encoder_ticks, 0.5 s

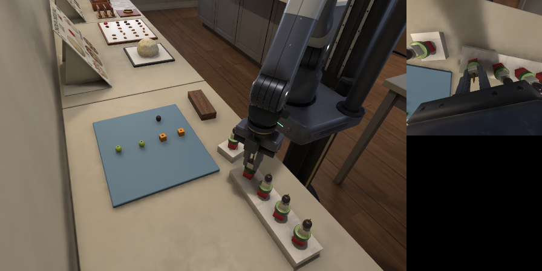R joints -33 37 106 0 37 5, 372 204 84, 0 0 -100, -48 88 0, 19. Torso joints 530. Base. Camera 714 554 590, -35 -66 -66, -90 43 5
1672,2467,3257,2049,2467,2101,19,530,0,0,2048

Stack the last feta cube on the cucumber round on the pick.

1672,2471,3257,2049,2463,2100,16,530,0,0,2048
